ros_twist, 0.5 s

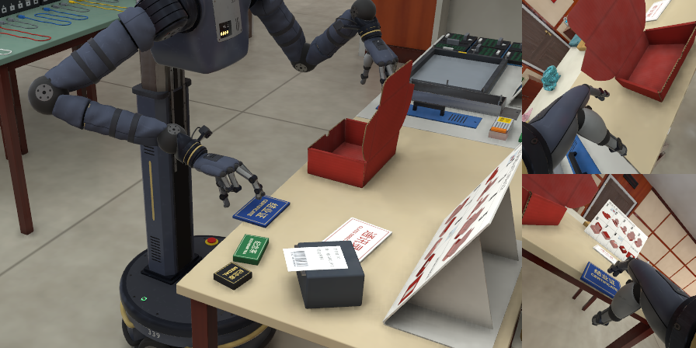R 358 -317 820, 50 1 -87, 87 1 50, 91, tips 15 -6 124, 24 100 125, 6 100 125, -10 40 66, -22 39 60. L 460 256 942, 0 0 -100, -86 50 0, 96, tips 15 12 123, 24 -106 124, 6 -106 125, -10 -40 66, -21 -39 60. Base. Camera 1098 -1535 1624, -44 77 -46, 87 50 1

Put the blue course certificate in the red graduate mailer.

right_twist: {linear: {x: 0.009, y: -0.002, z: -0.006}, angular: {x: 0.01, y: -0.25, z: 0.00}}
right_gripper: {position: 0.070}
right_thumb: {thumb_x: 0.001, thumb_y: 0.026, thumb_z: 0.000}
right_index: {index_x: 0.000, index_y: -0.024, index_z: 0.000}
right_middle: {middle_x: 0.000, middle_y: -0.024, middle_z: 0.000}
right_ring: {ring_x: 0.000, ring_y: 0.000, ring_z: 0.000}
right_little: {little_x: 0.000, little_y: 0.000, little_z: 0.000}
left_twist: {linear: {x: 0.000, y: 0.000, z: 0.000}, angular: {x: 0.00, y: 0.00, z: 0.00}}
left_gripper: {position: 0.096}
left_thumb: {thumb_x: 0.000, thumb_y: 0.000, thumb_z: 0.000}
left_index: {index_x: 0.000, index_y: 0.000, index_z: 0.000}
left_middle: {middle_x: 0.000, middle_y: 0.000, middle_z: 0.000}
left_ring: {ring_x: 0.000, ring_y: 0.000, ring_z: 0.000}
left_little: {little_x: 0.000, little_y: 0.000, little_z: 0.000}
cmd_vel: {linear: {x: 0.000, y: 0.000}, angular: {z: 0.000}}
